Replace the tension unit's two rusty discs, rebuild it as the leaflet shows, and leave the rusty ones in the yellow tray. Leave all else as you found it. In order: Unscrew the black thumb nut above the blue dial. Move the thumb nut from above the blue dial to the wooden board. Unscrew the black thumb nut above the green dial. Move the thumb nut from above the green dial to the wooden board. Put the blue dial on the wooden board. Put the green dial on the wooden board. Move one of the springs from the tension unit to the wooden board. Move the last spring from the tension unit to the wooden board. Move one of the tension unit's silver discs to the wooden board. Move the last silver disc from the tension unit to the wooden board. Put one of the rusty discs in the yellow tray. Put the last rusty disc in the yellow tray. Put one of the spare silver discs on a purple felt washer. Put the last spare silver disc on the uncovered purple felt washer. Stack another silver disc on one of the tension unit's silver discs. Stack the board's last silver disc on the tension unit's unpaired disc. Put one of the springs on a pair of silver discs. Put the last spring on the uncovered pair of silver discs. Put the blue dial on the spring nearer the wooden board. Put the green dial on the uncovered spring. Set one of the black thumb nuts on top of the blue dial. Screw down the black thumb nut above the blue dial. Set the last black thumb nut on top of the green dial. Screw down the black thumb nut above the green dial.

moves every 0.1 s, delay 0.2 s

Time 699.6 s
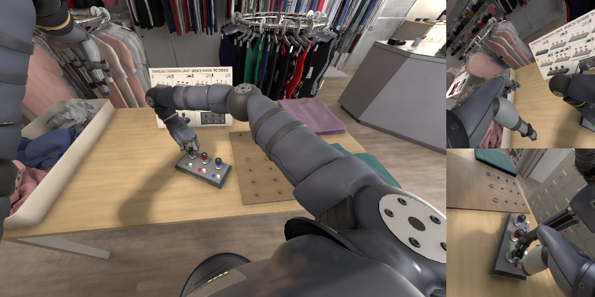C548 R468617349500600500578500438018t515530624i523562624m506563624r490540558l479540553e516555333 L425546343500600500547500412096t515512623i521394624m504394625r487393622l472396602e406553274

R501501499500502500500r499501499
R501501499500508500500
R501501499500515500500
R501502500500525500500r500502499
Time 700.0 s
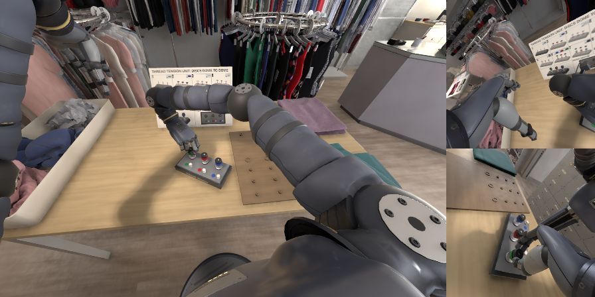C548 R468617349500600500577500436018t515530624i523562625m506563624r490542557l478542551e516555333 L425546343500600500547500412096t515512623i521394624m504394625r487393622l472396602e406553274

R500502500500532500500
R500502499500537501500e522504508
R500502499500541501500e529501510
R500501499499542500500e534502509
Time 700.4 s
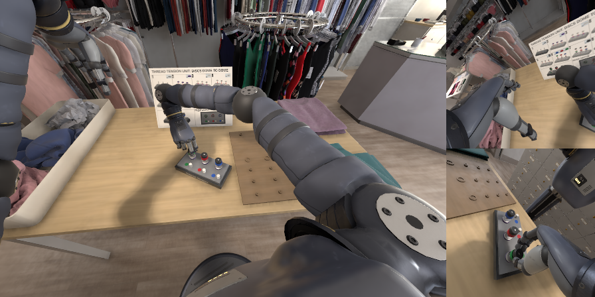C548 R468618350501600501546500411018t515530624i523562625m506563624r490543556l478542551e519558334 L425546343500600500547500412096t515512623i521394624m504394625r487393622l472396602e406553274

R500501499499541500500e538502508
R500501500500541501500e543501507
R500501500500542501500e544500506
R500501500500542501500e543498503
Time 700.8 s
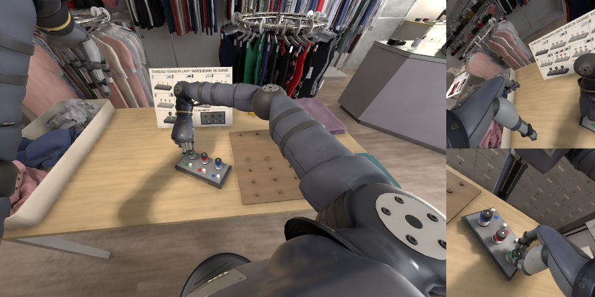C548 R468618349501600500485500401017t515530624i523562625m506563624r490543556l478542551e533558338 L425546343500600500547500412096t515512623i521394624m504394625r487393622l472396602e406554274

R500501500500541501500e542495501
R500502500500541501500e540493498
R500501501500542501500e535491497
R500501501500542500500t501513496e529485496
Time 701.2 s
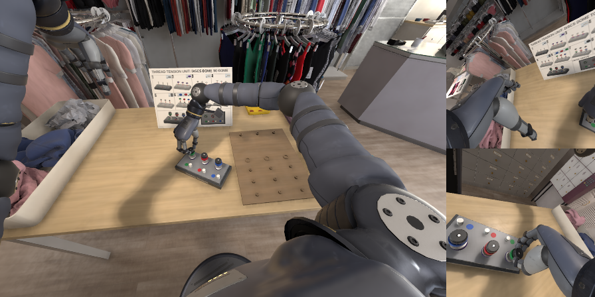C548 R468618349500600501430501429017t515531624i523563625m506564624r490543556l478542551e551557340 L425546343500600500547500412096t515512623i521394624m504394625r487393622l472396602e406553274

R500501501500540500500e523480495
R500501501500536501500e514475495
R500501501500532501500e504468495
R500501501500530500500
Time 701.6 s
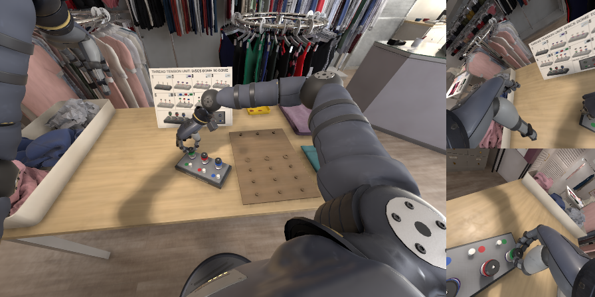C548 R468617349501600500402501482017t515531624i523563625m506564624r490543556l478542551e564550338 L425545344500600500547500412096t515512623i521394624m504394625r487393622l472396602e406553274

R500501501500528500500e494475496
R500501501500526500500e496489498
R500501501500526500500e496496500
R500501501500530500500t499512496i499493498
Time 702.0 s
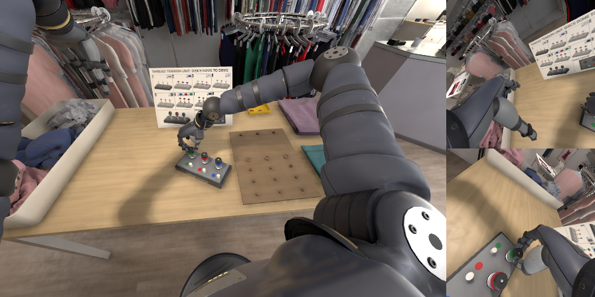C548 R468617349500600500403500526017t516531624i523563625m506564624r490543556l478542551e564537336 L425545344500600500547500412096t515512623i521394624m504394625r487393622l472396602e406553274

R500501501500534500500
R500501501500537500500
R500501501500540499500e475502504
R500501501500541499500e467499503
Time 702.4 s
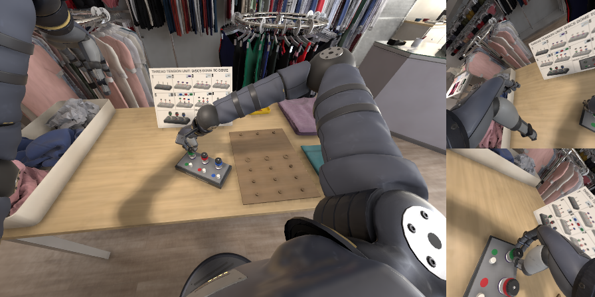C548 R468618349499600500426500567017t515531623i524563625m506564624r490543556l478542551e562537337 L425545344500600500547500412096t515512623i521394624m504394625r487393622l472396602e406553274

R501500500500541500500e465500502
R501500500500541500500t501513496e463501500
R501501501500541499500e462503498
R501501500500541499500e464506497
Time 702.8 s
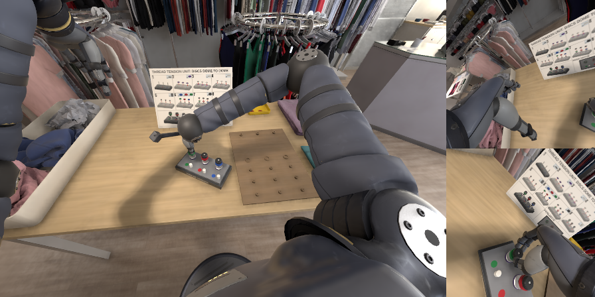C548 R468618349499600500478500598017t514531623i524563625m506563624r490543556l478542551e550539338 L425546343500600500547500412096t515512623i521394624m504394625r487393622l472396602e406554274

R501501500500541500500e467508497
R501501500500539500500e470509497
R502501500499536499500e475509496
R502501500499528499500
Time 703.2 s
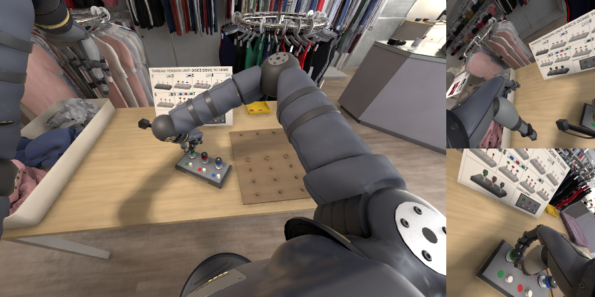C548 R468617349499600500540500592017t515531623i524562625m506563624r490543556l478542551e534540337 L425545343500600500547500412096t515512623i521394624m504394625r487393622l472396602e406553274

R501501500500520500500
R501501500500511500500
hold
hold
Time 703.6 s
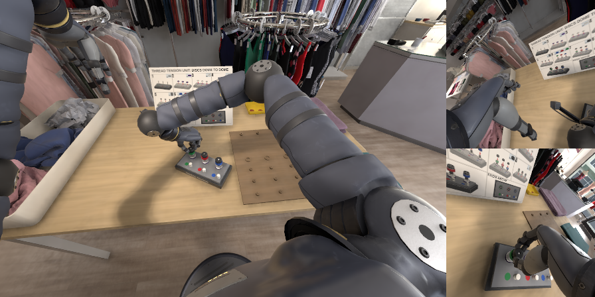C548 R468617349500600500572500570017t515531623i524562625m506563624r490543556l478542551e526543335 L425545343500600500547500412096t515512623i521394624m504394625r487393622l472396602e406553274

Rt501512497i499494498m501496499
Rt500505499i499498499m500498499
Rt500499500i500501500m500501500
Rt500498500i500502500m499502500
Rt500497500i500503500m500503500
R501500499t500497500i500504500m500504500
Rt500495500i500506500m500505500r500498504l500499501
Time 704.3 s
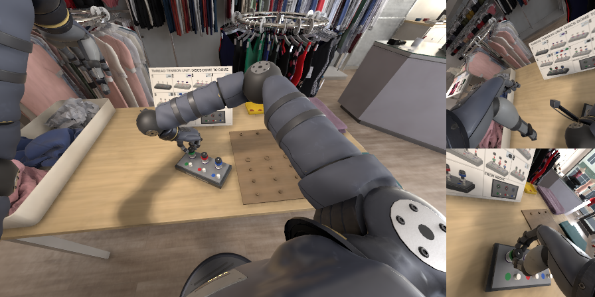C548 R468617349500600500573500569021t515528624i524564625m506564624r490543556l478542551e525544335 L425545343500600500547500412096t515512623i521394624m504394625r487393622l472396602e406553274

Ri500505501m500504501r500499503l501498505
Rm501503501r500498507l500499504
Rr500500504l500499503
Rr500500503l500500502
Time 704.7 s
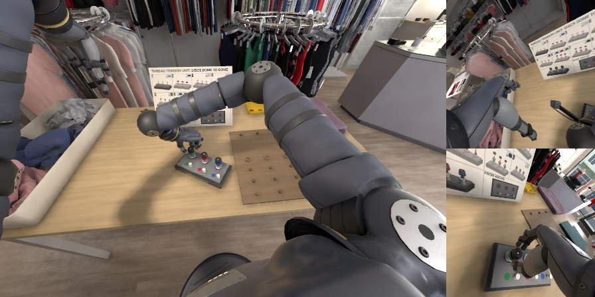C548 R468617349500600500572500569031t515523624i524570625m505569624r490542559l478540553e525544335 L425545343500600500547500412096t515512623i521394624m504394625r487393622l472396602e406553274

Rr500500502
Rr500500502l500500502
R500500500500493500500
R501500500500484500500r500499501l500500502
R501499500500473500500r500499501
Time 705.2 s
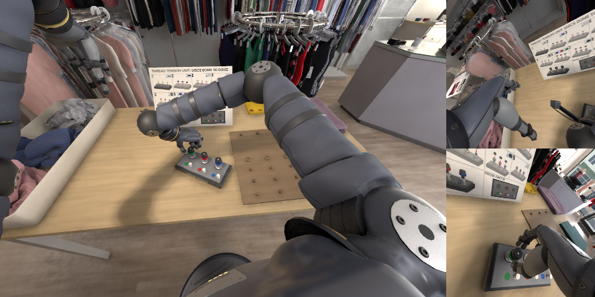C548 R468617349500600500572500569033t515522624i524571626m506571625r490541564l478540557e525543335 L425545343500600500547500412096t515512623i521394624m504394625r487393622l472396602e406553274

R500499500500463500500r500499501l501500501e524488504
R500500500500456500500e532487504
R500500500500452501500e540491504
R501500499500450501500l500499500e545495503
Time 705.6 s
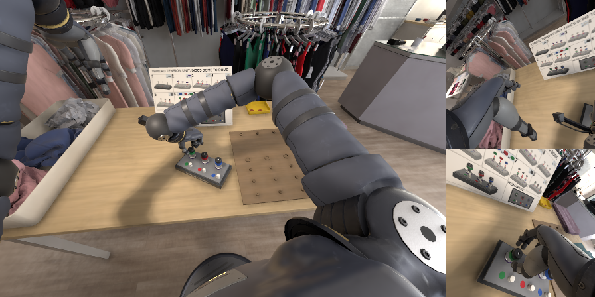C548 R468617349500600500540500592033t515522624i524571626m506571625r490540565l478540559e532541337 L425545343500600500547500412096t515512623i521394624m504394625r487393622l472396602e406553274

R501500499500449500500e546497501
R501500500500449500500e544499498
R500500500500450501500e539499496
R500499501499457501500e527495495
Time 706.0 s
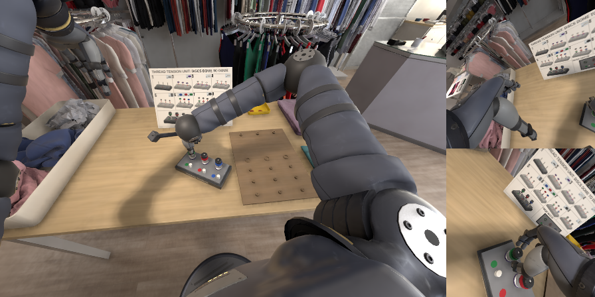C548 R468618349501600500466500594033t515522624i524571626m506571625r490540566l479539559e550538338 L425546343500600500547500412096t515512623i521394624m504394625r487393622l472396602e406554274

R500499501499466500500e514490496
R500500500500470501500e506490497
R500500501500471501500e504494498
R500499502500473500500e506509501
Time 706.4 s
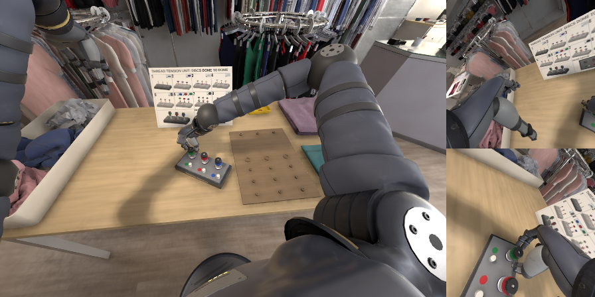C548 R468618349501600500415501553033t515522624i524571626m506571625r490540566l479539559e562535336 L425545343500600500547500412096t515512623i521394624m504394625r487393622l472396602e406553274

R499499501500475500500e510524504
R500501500500475500500e508528504
R500501501500472500500e503528504
R500500500500468500500e498529504
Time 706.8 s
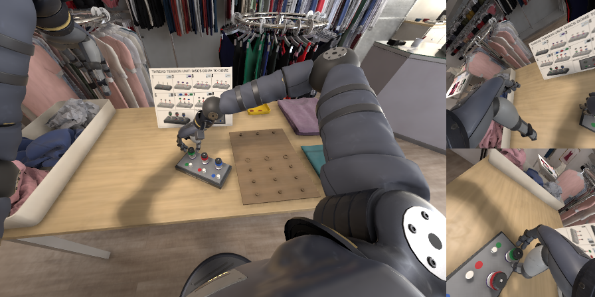C548 R468618349501600500401501515033t515522624i524571626m506571625r490540566l479539559e565539336 L425546343500600500547500412096t515512623i521394624m504394625r487393622l472396602e406554274

R500500500500464501500e489526505
R500500500500459500500e480523505
R500500500500454500500e468518505
R500501499500450500500e458514504
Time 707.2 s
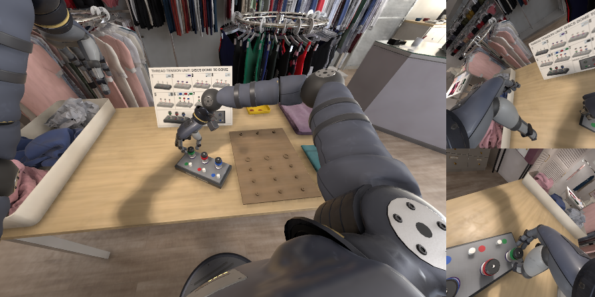C548 R468618349500600500405500468033t515522624i524571626m506571625r490540566l479539559e563550338 L425545343500600500547500412096t515512623i521394624m504394625r487393622l472396602e406553274

R499500500500449500500e451509501
R499500500500449499500e447504497
R500499499501449499500e447502494 Le500499500
R500500499501449499500e449500491
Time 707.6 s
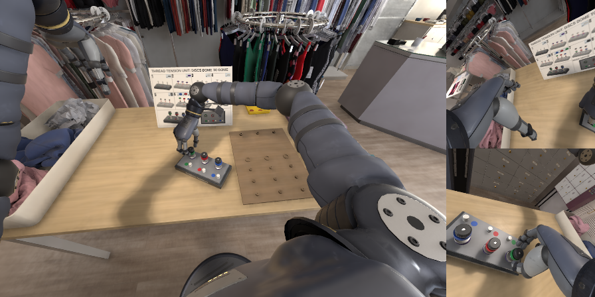C548 R468617349499600500451500413033t515522624i524571626m506571625r490540566l479539559e547557340 L425545343500600500547500412096t515512623i521394624m504394625r487393622l472396602e406553274

R500500500501449499500e453498488
R500500501501451499500e461496488
R500500501502455499500e470494490
R500500501502462499500e480494493
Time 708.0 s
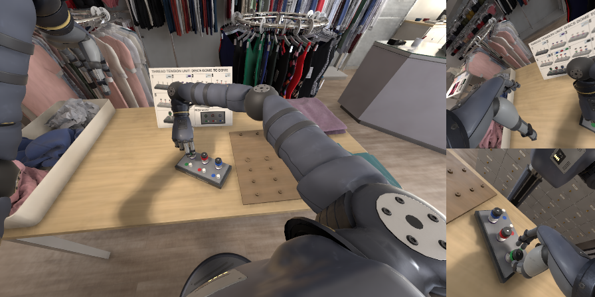C548 R468618349499600499527499404033t515522624i524571626m506571625r490540566l479539559e525558336 L425546343500600500547500412096t515512623i521394624m504394625r487393622l472396602e406554274

R500499501501472499500
R500499501501483499500
hold
hold
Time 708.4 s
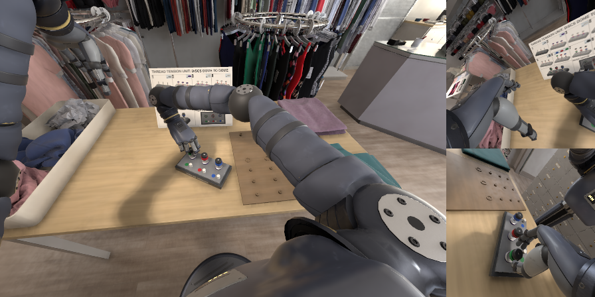C548 R468618349500600499574500433033t515522624i524571626m506571625r490540566l479539559e516556333 L425546343500600500547500412096t515512623i521394624m504394625r487393622l472396602e406554274

Ri500498500m500499500
Rt500504501i500496500m500496500
hold
Rt500501500i500499500m499500500
Rt500505499i500495499m500497499
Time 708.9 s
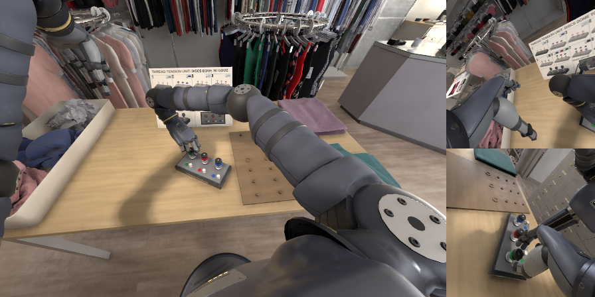C548 R468618349500600500578500438031t515523624i524569626m506569625r490540566l479539559e515556333 L425546343500600500547500412096t515512623i521394624m504394625r487393622l472396602e406554274

Rt500505500i500496500m500496500
Rt500505499i500498499m500498499
Rt501509498i499497499m500497499r500501498l500501498
Rt501515495i499494498m500495498r500500497l501500497
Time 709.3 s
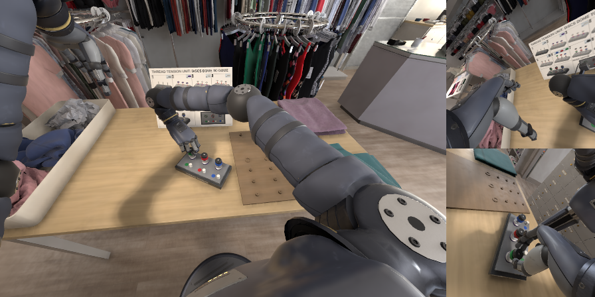C548 R468618349500600500578500438022t515528624i524564625m506565625r490540566l479539559e515556333 L425546343500600500547500412096t515512623i521394624m504394625r487393622l472396602e406554274

Rr500500497l501501497
R501500499t501515496i499494499m500494498r500500497l501501498
Rr500500497l500500498
Rr500500497l500500498
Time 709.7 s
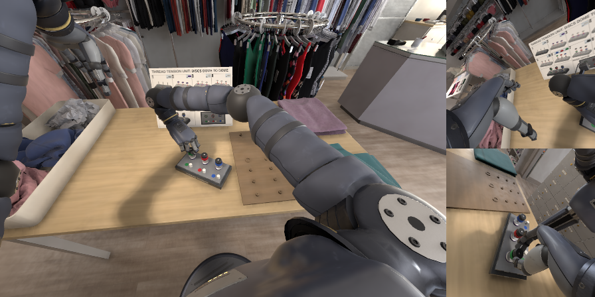C548 R468618349500600500578500438018t515530624i523562624m506564624r490540563l479540556e515556332 L425546343500600500547500412096t515512623i521394624m504394625r487393622l472396602e406554274

Rr500500497l500500498
Rt501514496r500501497l500501498
Rt501513497i500496499m499496499l500501498
R500501499500504500500t501512497r500501498l500501498
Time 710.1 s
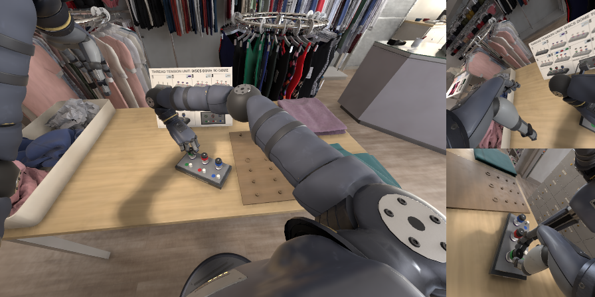C548 R468618349500600500578500438018t515530624i523562625m507564624r490540559l479540554e516556333 L425546343500600500547500412096t515512623i521394624m504394625r487393622l472396602e406554274

R500501499500511500500
R501501499500520501500t501510497i499497499r499501499l500501499
R501501499500529501500t501509497m500497499
R501501499500535500500i499498499r500501499e518503507
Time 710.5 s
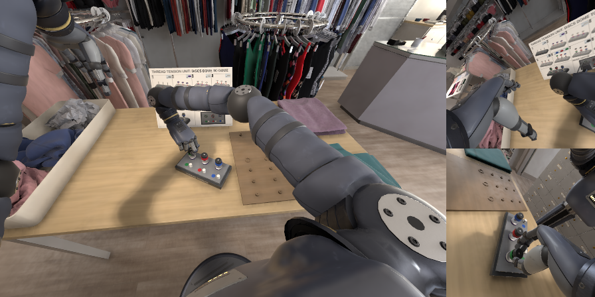C548 R468618349500600500570500429018t515530624i524562625m506564624r490541557l478541551e516556333 L425546343500600500547500412096t515512623i521394624m504394625r487393622l472396602e406554274

R500501499499539500500r500501499e523502508
R500501499499541500500t501512497i500497499m500496499e530502509
R500501499500541501500t502515496i499495498m500495498e537502510
R501501499500541501500e541501509
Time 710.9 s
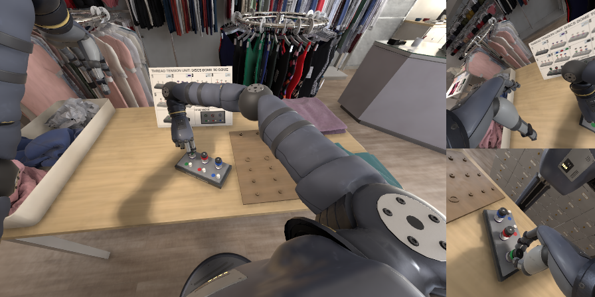C548 R468617349500600500523500403018t515530624i523562625m506564624r490543556l478542551e524557336 L425545343500600500547500412096t515512623i521394624m504394625r487393622l472396602e406553274

R501500500500541500500t502516496i499494499m500493498e543500506
R501500500500541500500e543498504
R500500500500541501500i499493498e543496502
R500501500500541501500t502514496i499494498e541494499
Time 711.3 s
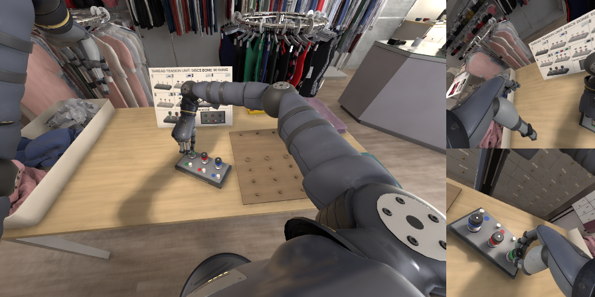C548 R468618349501600500462501408017t515531624i523562625m506564625r490543556l478542551e540557339 L425545343500600500547500412096t515512623i521394624m504394625r487393622l472396602e406553274

R501501500500541501500t501510497i499495499m500495498e539491497
R501501500500541501500t501508498i499497499m500496499e534487496
R501501500500541500500t501507498m500497499e527482495
R500501500500537500500t501506499e518477495
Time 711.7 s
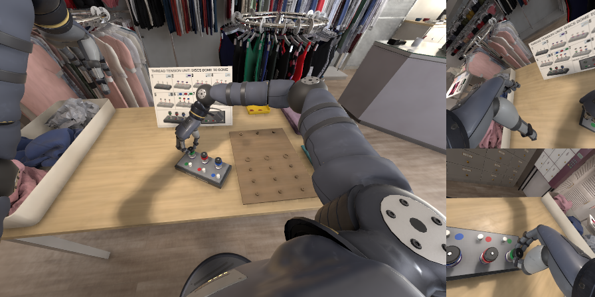C548 R468617349500600500415500448017t515531624i524562625m506564625r490543556l478542551e557554339 L425545344500600500547500412096t515512623i521394624m504394625r487393622l472396602e406553274

R500501500500533500500t501505499e507471495
R500501501500530500500t501507498m500495498e498464495
R500501501500528500500e493466495
R501501500500526500500e494479496
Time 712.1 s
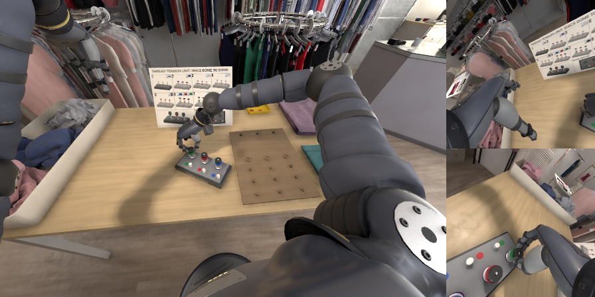C548 R468617349500600500400500500018t515530624i523563625m506565625r490543556l478542551e565544337 L425545344500600500547500412096t515512623i521394624m504394625r487393622l472396602e406553274

R501501500500525500500t501509498i499495499e496491498
R501501501500527499500t501511497i499494499m500494498e496498500
R501501501500531499500t501512497m500493498e493503502
R500501501500535500500t501511497i499493498e489506504
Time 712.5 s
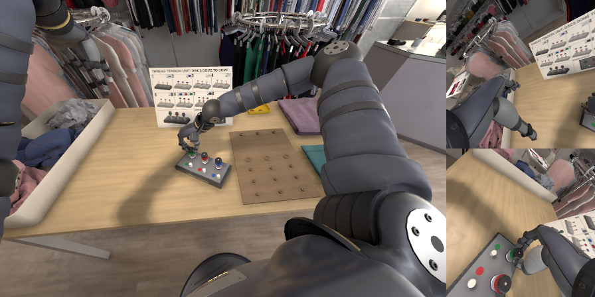C548 R468618349500600500408500538018t515531624i523563625m506565625r490543556l478542551e563534336 L425545343500600500547500412096t515512623i521394624m504394625r487393622l472396602e406553274

R500501501500538500500t501509498e482506504
R500501501500540500500t500508498i499495498m500495498e474504504
R500501501500541499500t500507498i499496499m500496499e468502503
R500501501500542499500t500506498i499497499m500497499e464501501
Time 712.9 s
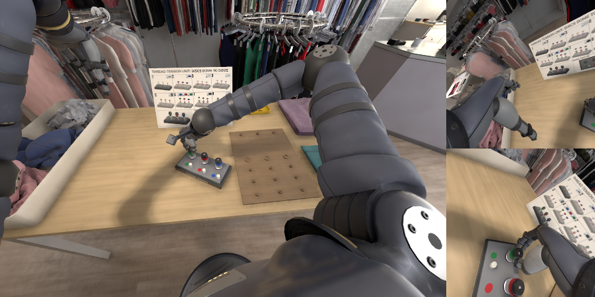C548 R468618349499600500440500580017t515531624i524562625m506564625r490543556l478542551e558536337 L425545344500600500547500412096t515512623i521394624m504394625r487393622l472396602e406553274

R501500501500542499500e463502499
R501500501500541499500t500506499r500500501e464504498
R501501501500541500500t500508498e465506498
R501500500500540500500t500510497m500497498e468507497
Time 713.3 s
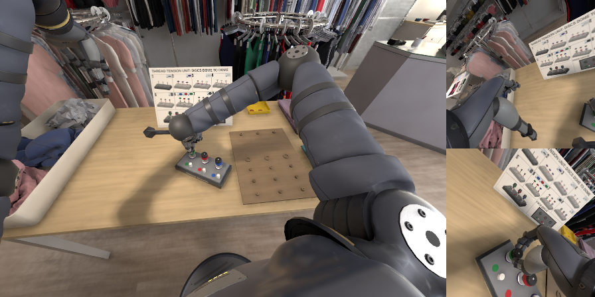C548 R468617350500600500499500600019t515529624i524562625m506564625r490543556l478542551e544537337 L425545343500600500547500412096t515512623i521394624m504394625r487393622l472396602e406553274

R501500500500538499500r500501499e471508496
R501500500500534499500t500511497i500496499m500496498e476509496
R501500500500526500500t501513497i499495499m500495499
R501499500500517500500t501515496i499494498m500494498
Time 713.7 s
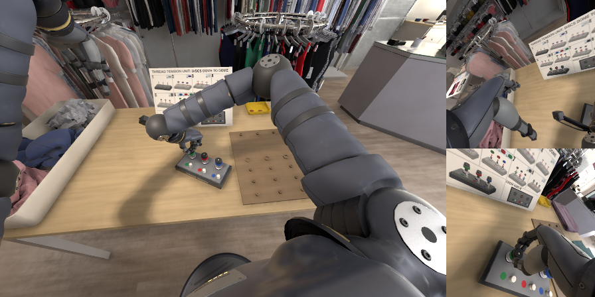C548 R468618349500600500555500583018t515530624i523562625m506564624r490543556l478542551e530540336 L425546343500600500547500412096t515512623i521394624m504394625r487393622l472396602e406554274

R501499500500508500500t502515496
R500500500500502500500t502513497
Rt501511497i499496499m500495498
hold
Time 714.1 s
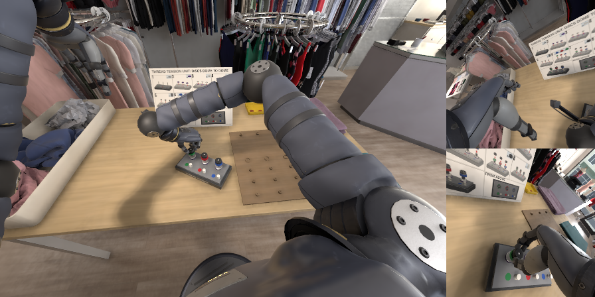C548 R468618349500600500572500569018t515530624i524562625m506563625r490543556l478542551e525543335 L425546343500600500547500412096t515512623i521394624m504394625r487393622l472396602e406554274

Rt501507498i499497499m500497499
Rt500502500i500499500m500499500
Rt500499500i500501500m500501500
Rt500498500i500502500m500502500
Rt500497500i500503500m500503500
Rt500496500i500505500m500504500r500500501
Rt500495500i500506500m500505500r500500503l500499501
Ri500505500r500498506l501498505
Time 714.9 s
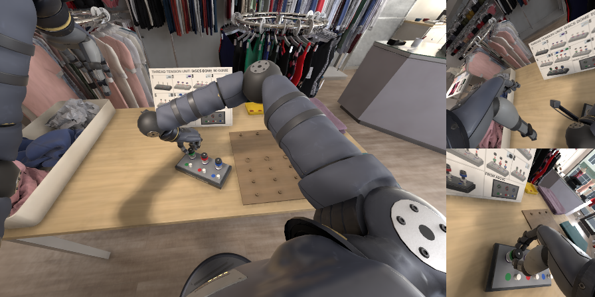C548 R468618350500600500572500569024t514526624i524565625m506566625r490543556l478542551e524543335 L425546343500600500547500412096t515512623i521394624m504394625r487393622l472396602e406554274

Rr500496505l500499504
Rr500498505l501499506
Rt501500500i500501500m500501500r500499504
Rl501499503
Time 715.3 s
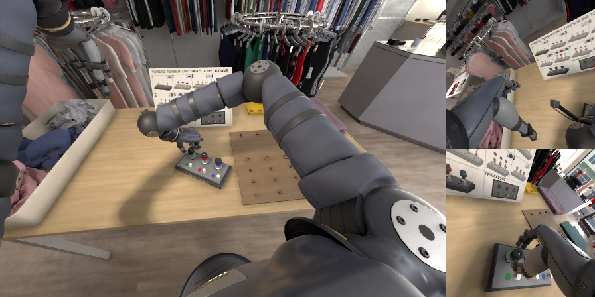C548 R468618349500600500572500569033t514522624i524570625m506571625r490540562l478540555e524543335 L425546343500600500547500412096t515512623i521394624m504394625r487393622l472396602e406554274

R500500500500498500500r500500502
R501500499500491500500l500500501
R501500499500481500500
R500500500500470500500
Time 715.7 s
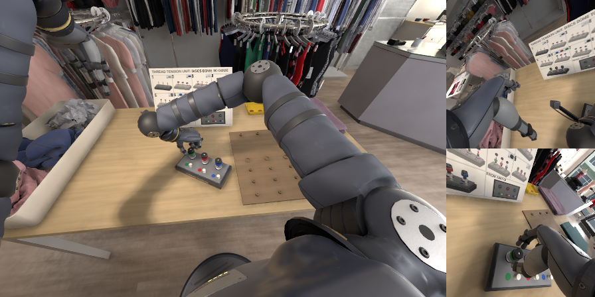C548 R468618349500600500570500571034t515522624i524571625m506571625r490540566l479539559e525543335 L425546343500600500547500412096t515512623i521394624m504394625r487393622l472396602e406554274

R501499500500461500500e527488503
R501499500500454500500e535486503
R501499500500451500500e541491504
R500499499500450500500e545495503
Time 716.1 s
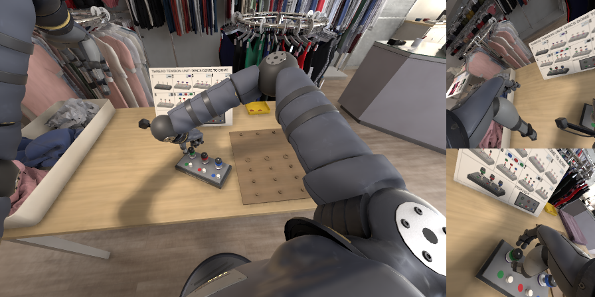C548 R468617349500600500527500596034t515522624i524571625m506571625r490540566l479539560e533539336 L425545343500600500547500412096t515512623i521394624m504394625r487393622l472396602e406553274

R500500499500450501500e545498500
R500501500500450501500e543500498
R500500500500451501500e536499497
R500500500499459500500e524496496
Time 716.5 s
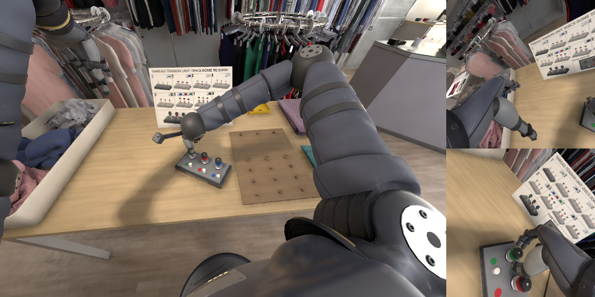C548 R468618349501600500452500588034t515522624i524571625m506571625r490540566l479539560e551536337 L425545343500600500547500412096t515512623i521394624m504394625r487393622l472396602e406553274

R500499500499468500500e510489496
R500500500499471501500e503487496
R500499501500473501500e502493498
R500500502500475501500e507512502
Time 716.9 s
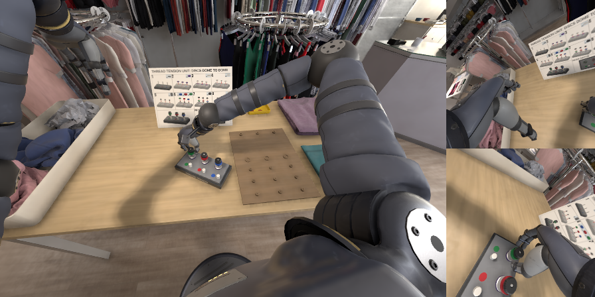C548 R468618349501600500411501546034t515522624i524571625m506571625r490540566l479539560e561534336 L425546343500600500547500412096t515512623i521394624m504394625r487393622l472396602e406554274

R500500502500476500500e511526505
R501500501500476500500
R500500500500473500500
R499500499500468500500
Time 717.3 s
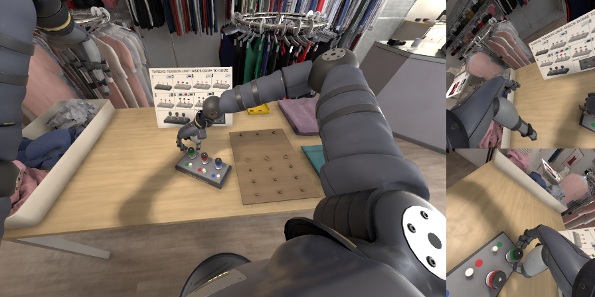C548 R468618349500600500400501510034t515522624i524571625m506571625r490540566l479539560e564538336 L425546343500600500547500412096t515512623i521394624m504394625r487393622l472396602e406554274

R500500499500465500500
R500500500500460500500e479522505
R500500501500453500500e467517505
R499500500500450501500e458513504
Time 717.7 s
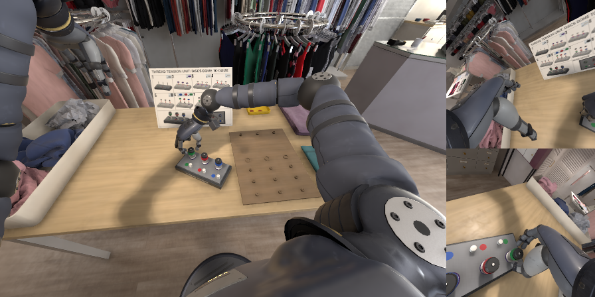C548 R468618349501600500408501461034t515522624i524571625m506571625r490540566l479539560e563551338 L425546343500600500547500412096t515512623i521394624m504394625r487393622l472396602e406554274

R499500500500449500500e452509501
R499500500501449500500e446506498
R499500499501449499500e447502494 Le500500500
R500500499501449499500e449500491
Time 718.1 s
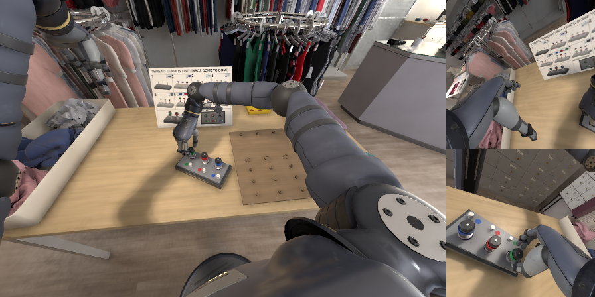C548 R468617349499600500460499408034t515522624i524571625m506571625r490540566l479539560e546556340 L425545343500600500547500412096t515512623i521394624m504394625r487393622l472396602e406553274

R500500500501449499500e453498489
R501500501501451499500e462496489
R501500501502454499500
R501500501502462499500
